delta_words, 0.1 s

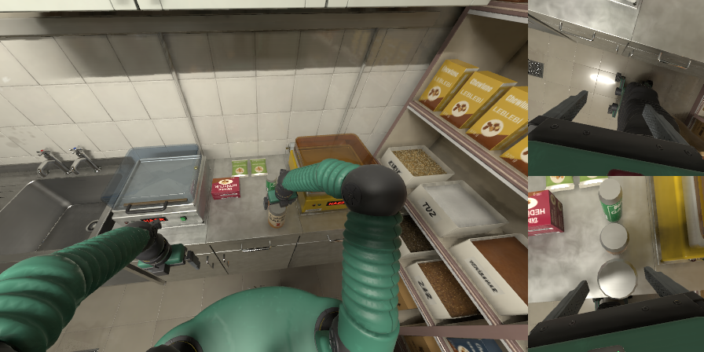R 66 711 444, -6 96 26, 97 0 23, 110. L -287 652 157, 0 100 0, 99 0 14, 110. Camera 885, 0 75 66, 100 0 0

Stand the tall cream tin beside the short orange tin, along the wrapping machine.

R right 2 up 43 near 19 tipaway 0 L right 0 tipaway 0
